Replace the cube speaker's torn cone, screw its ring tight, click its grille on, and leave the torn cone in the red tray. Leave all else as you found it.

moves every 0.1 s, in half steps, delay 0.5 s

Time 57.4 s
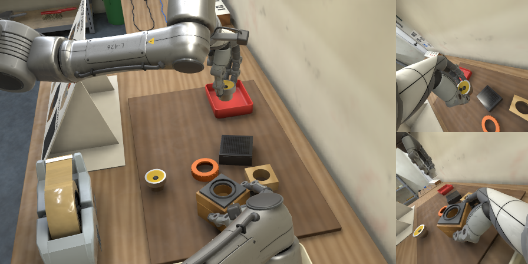C537 R508656397439550562571500570066t512510634i525591636m507592635r489592631e465593292 L510620453501600501465502406036t514476634i525424635m506424635r489454561e413588429

Rt502545489 L507560582503486499500t500485497i499507499
Rt502545489 L504564574503488499500t500486497m500507498
Rt502545489 L502560557503492499500t500486497
Rt502545489 L502548539501494498500t500487497
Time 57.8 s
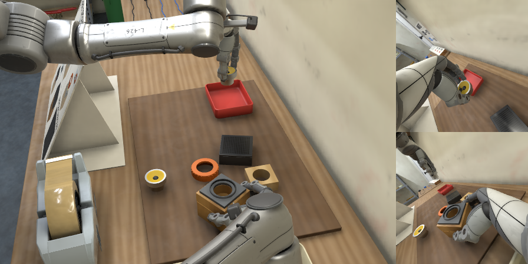C537 R508656397439550562571500570066t512510634i525591636m507592635r489592631e465593292 L512626474501600501477501403036t514477634i526424635m506424635r489454561e418583434

Rt502545489 L502536526501496498500t500487498i499506499
Rt502545489 L500528518503496499500t500488498m500506498
Rt502545489 L500518509t500487498
Rt502545489 L499508502t500488498
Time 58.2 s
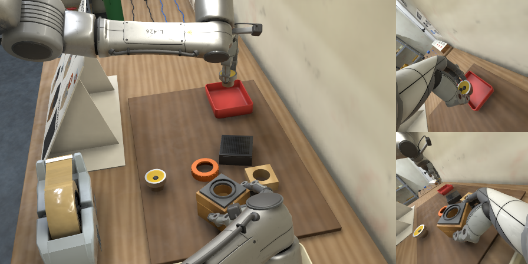C537 R508656397439550562571500570066t512509634i525591636m507592635r489592631e465593292 L513639490500600502486502401037t514477634i526424636m506423636r489454560e426578435

Rt502545489 Lt500488498
Rt502545489 L499498497501500498500t500489498
Rt502545489 Lt500489498
Rt502545489 Lt500489498i499505499
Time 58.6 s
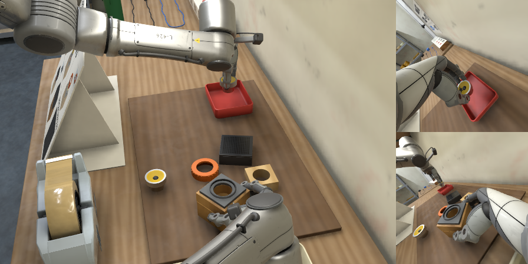C537 R508656397439550562571500570066t512509634i525591636m507592635r489592631e465593292 L514646495500600502489502401037t514477634i526424636m506424636r489454560e431575433

Rt502545489 Lt500489498
Rt502545489 Lt500489498
Rt502545489 L498496495t500488497
Rt502545489 Lt500488497
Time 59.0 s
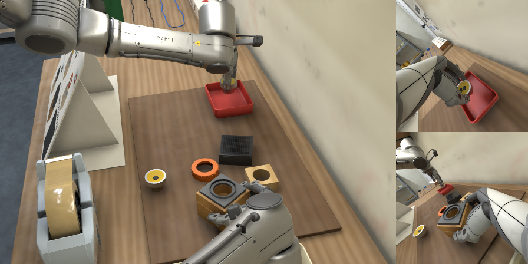C537 R508656397439550562571500570066t512510634i525591636m507592635r489592631e465593292 L514646495501600502489502401037t514477634i526424636m506424635r489454560e431575433

Rt502545489 Lt500488498
Rt502545489 Lt500485497i499507498m500507497
Rt502545489 Lt500482496i499508498m500508497
Rt502545489 L499498497t500482496
Rt502545489 L499506497t500480496i499509498m500509498
Rt502545489 L499514497t500479495m500509497
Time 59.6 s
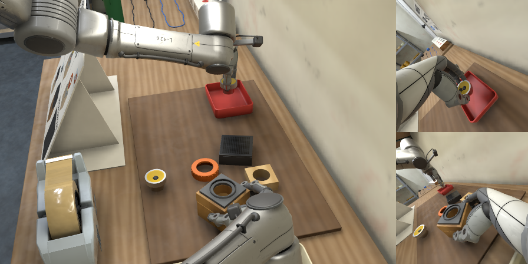C537 R508656397439550562571500570066t512510634i525591636m507592635r489592631e465593292 L514646495501600502489502401037t514477634i526424636m506424635r489454560e431576433

Rt502545489 L499524497t500479495m500510497
Rt502545489 L499530497t500481496m500509497
Rt502545489 L496528498t500482496
Rt502545489 L497520496t500483496i499508498
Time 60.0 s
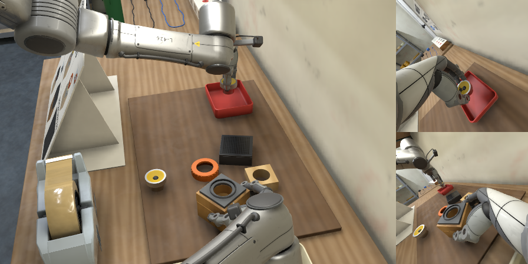C537 R508656397439550562571500570066t512510634i525591636m507592635r489592631e465593292 L514647495501600502489502401036t514477634i526425635m506424635r489454560e431576433

Rt502545489 L497512496t500483496m500508497
Rt502545489 L496506498t500484496
Rt502545489 L496500498t500484497m500508498
Rt502545489 Lt500481496m500508498
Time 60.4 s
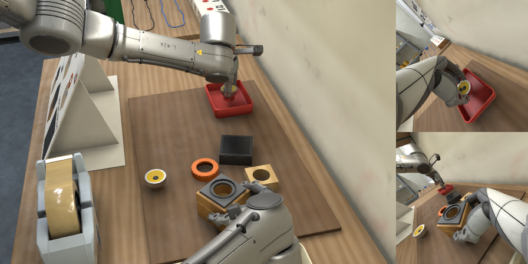C537 R508656397439550562571500570066t512509634i525591636m507592635r489592631e465593292 L514653495501600502489502401036t514477634i526425635m506424635r489454560e435574430

Rt502545489 Lt500478495i498509498m500509497
Rt502545489 Lt500478495
Rt502545489 Lt500484497i499507499m500507498
Rt502545489 Lt500496500i500502500m500502500
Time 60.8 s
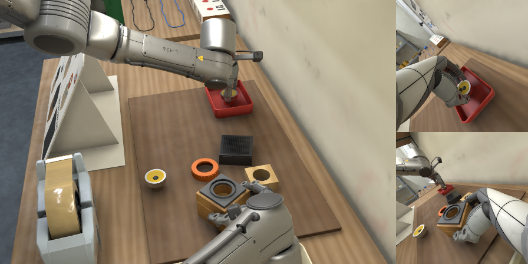C537 R508656397439550562571500570066t512510634i525591636m507592635r489592631e465593292 L514655495501600502489503401036t514477634i526425635m506424635r489454560e437574429

Rt502545489 Lt500501500i501500500m500499500
Rt502545489 Li500499500
Rt502545489 Lt500501500m500499500
Rt502545489 Li500499500m500499500
Rt502545489 Lt500503500i500497500m500496500
Rt502545489 Lt499506500i500491500m500492500r500501504
Rt502545489 Lt499509500i500489500m500490500r500501506
Rt502545489 Lt498510500i500488500m500489500r500501506
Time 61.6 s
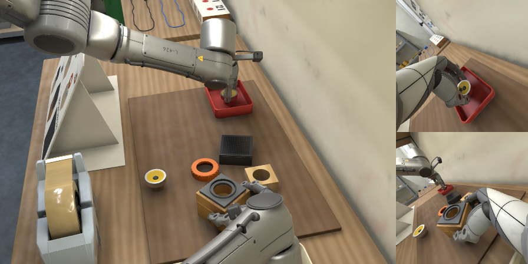C537 R508656397439550562571500570066t512510634i525591636m507592635r489592631e465593292 L514656495501600502489502401040t514479634i526423636m506423635r489454560e437574429

Rt502545489 Lt498510500i499490500m500490500r500501506
Rt502545489 Lt499505500r500501505
Rt502545489 Lr500501504
Rt502545489 Li500499500
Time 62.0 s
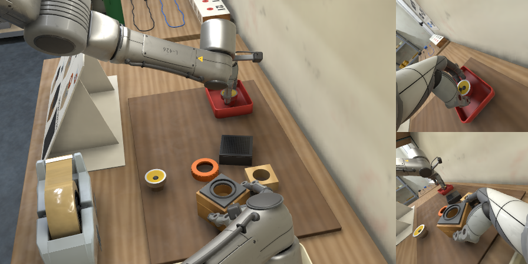C537 R508656397439550562571500570066t512510634i525591636m507592635r489592631e465593292 L514656495501600502489502401054t513485634i526415636m507415635r489455564e437574429

Rt502545489
Rt502545489
Rt502545489
Rt502545489 L497490496
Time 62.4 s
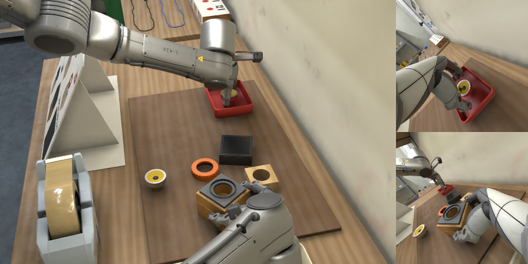C537 R508656397439550562571500570066t512510634i525591636m507592635r489592631e465593292 L514656495501600502489502401072t511494634i525405636m507405635r489456571e437574429

Rt502545489 L497480496
Rt502545489 L497464496500502500500
Rt502545489 L496446495
Rt502545489 L494424490500504500500
Rt502545489 L488408480499506502500e451510533
Rt502545489 L480400465499508502500
Rt502545489 L472404449499510502500
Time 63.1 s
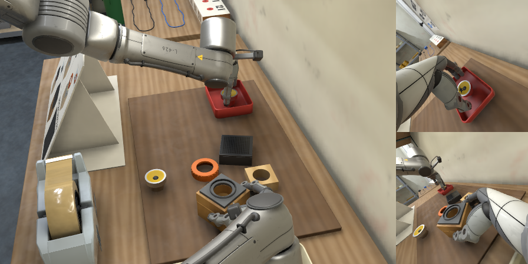C537 R508656397439550562571500571066t512510634i525591636m507592635r489592631e465593292 L514653495501600503489503401072t511494634i525405636m507405635r489456571e434575431

Rt502545489 L465416434499510502500
Rt502545489 L459432420499510502500
Rt502545489 L452452411499512502500
Rt502545489 L447470402499512502500e447530486
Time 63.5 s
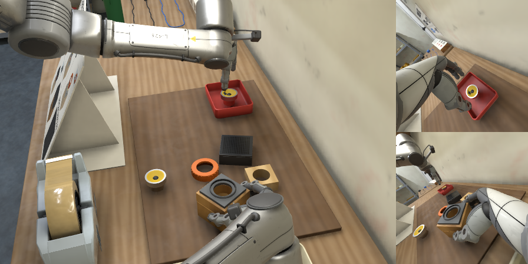C537 R508656397439550562571500571066t512510634i525591636m507592635r489592631e465593292 L513637492501600503485503401072t511494634i525405636m507405635r489456571e422579437

Rt502545489 L445486399498512504500
Rt502545489 L446502397498512504500
Rt502545489 L447518398496512503500
Rt502545489 L447530398497512501500
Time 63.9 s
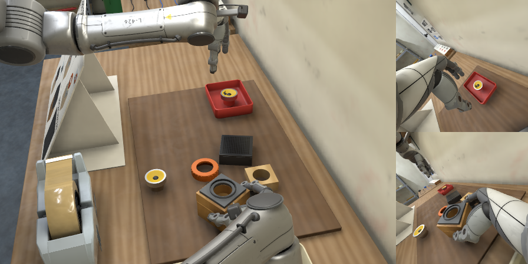C537 R508656397439550562571500571066t512510634i525591636m507592635r489592631e465593292 L505621478502600503478504403072t511494634i525405636m507405635r489456571e409585437

Rt502545489 L449540403499512502500e443528466
Rt502545489 L450550406499512502500
Rt502545489 L453558412499512502500
Rt502545489 L456566416497512501500
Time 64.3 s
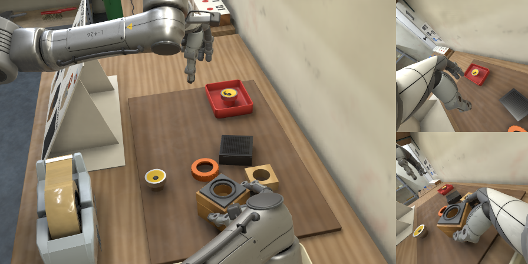C537 R508656397439550562571500571066t512510634i525591636m507592635r489592631e465593292 L493619458501600503470504405072t511494634i525405636m507405635r489456571e397592431

Rt502545489 L459574422499510502500e451516465
Rt502545489 L462576430500508500500e456512468
Rt502545489 L470566446500506500500e467508473
Rt502545489 L478554459498506499500
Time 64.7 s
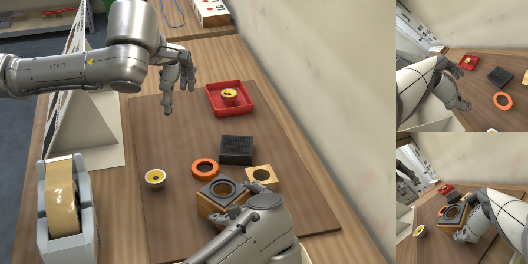C537 R508656397439550562571500571066t512510634i525591636m507592635r489592631e465593292 L483627439502600503462503408072t511494634i525405636m507405635r489456571e385598423

Rt502545489 L485540472
Rt502545489 L490530481
Rt502545489 L494514490
Rt502545489 L497504496
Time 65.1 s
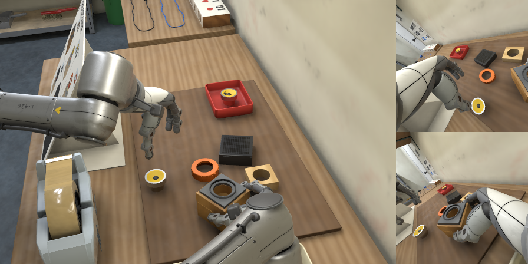C537 R508656397439550562571500570066t512510634i525591636m507592635r489592631e465593293 L474642424501600503455504411072t511494634i525405636m507405635r489456571e375600416

Rt502545489
Rt502545489
Rt502545489
Rt502545489
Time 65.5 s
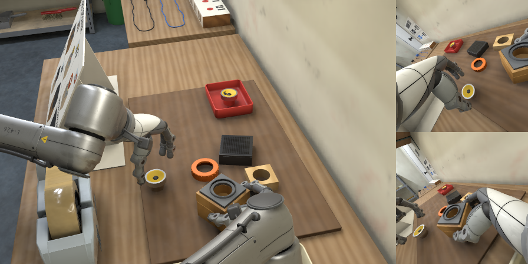C537 R508656397439550562571500571066t512510634i525591636m507592635r489592631e465593293 L472651419502600503454503411072t511494634i525405636m507405635r489456571e372601413

Rt502545489
Rt502545489 L500500500
Rt502545489
Rt502545489i499474496
Rt502545489 L498498499
Rt502545489 Lt500501500i500499500
Rt502545489i498474496 L498504499t500498500i500503500m500504500
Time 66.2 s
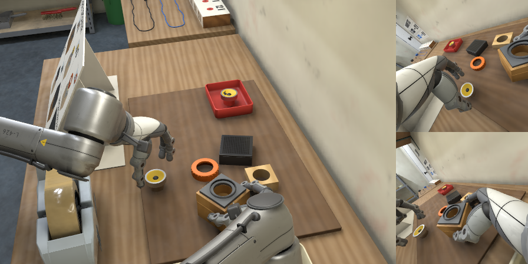C537 R508656397439550562571500571066t512510634i525591636m507592635r489592631e465593293 L472651419502600502454503411072t511494634i525405636m507405635r489456571e372601413

Rt502545489 L498510499t501494500i500506500m500507500
Rt502545489 L496518498499500502500t502491500i500509500m500510500
Rt502545489 L496520498t502490500i500510500m500511500
Rt502545489 L498518499t502490500i500511500m500511500
Rt502545489 L498514499t502490500i500511500m500505500
Rt502545489 Lt501492500i500505500m500505500
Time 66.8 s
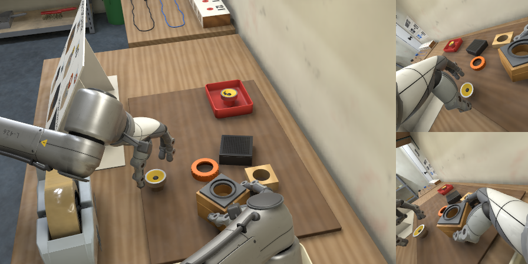C537 R508656397439550562571500570066t512510634i526591636m507592635r489592631e465593293 L472652419502600502454503411067t512492634i525408636m507409635r489456571e372601413

Rt502545489 L498502499t500497500i500504500m500504500
Rt502545489 L500496500t500493499i500506499m500504499r500500499
Rt502545489 L500488500t502479494i499513496m500510496r500500497
Rt502545489 L501476498500502500500t502476493m500510496e503498511
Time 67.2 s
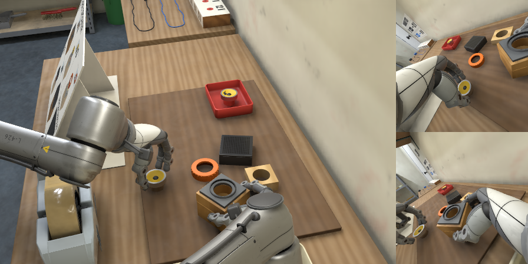C537 R508656397439550561571500570066t512510634i526591636m507592635r489592631e465593293 L471656419501600502454502411041t514479634i525421636m506421635r489456571e372601413

Rt502545489 L505462496500504500500t502478494i498512497m500510497r500500497e506496514
Rt502545489 L518446487500510500500t501481496m500509498r500500497e520498513
Rt502545489 L541434474500516500500t501481496r500500497e539498511
Rt502545489 L562436460500522500500t501481496r500500497
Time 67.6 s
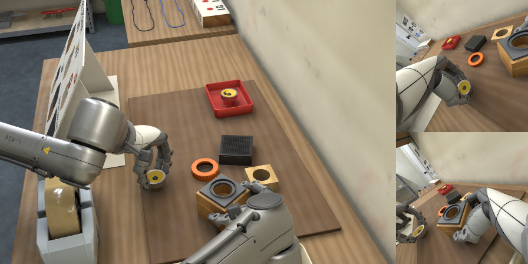C537 R508656397439550562571500570066t512510634i526591636m507592635r489592631e466593293 L471655419501600502454502411036t514477634i526424635m507424635r489456570e372601413

Rt502545489 L578446450500526500500t501483496i499510498m500507498r500499497
Rt502545489 L587458446500530500500t501485497i499509499m500506498r500499497
Rt502545489 L590468445500528500500t501486497r500499497e587492503
Rt502545489 L581478450500524500500t501485497e580490499
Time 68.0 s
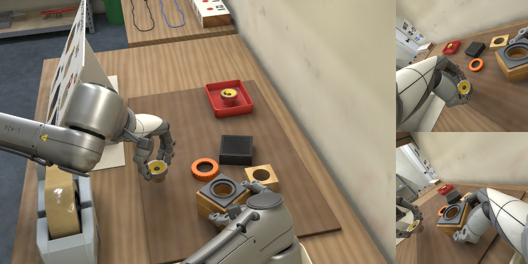C537 R508656397439550561571500570066t512510634i526591636m507592635r489592631e465593292 L475645417501600502448502415036t514477634i526424635m507424635r490456566e376601415

Rt502545489 L566488460500518500500t501485497r499499498e565490493
Rt502545489 L548498469499512497500t501485497e546492490
Rt502545489 L533502479499506497500t501487498i499508498m500505499r500499499e531496492
Rt502545489 L518506487t501488498i499507498r500499500e519498494
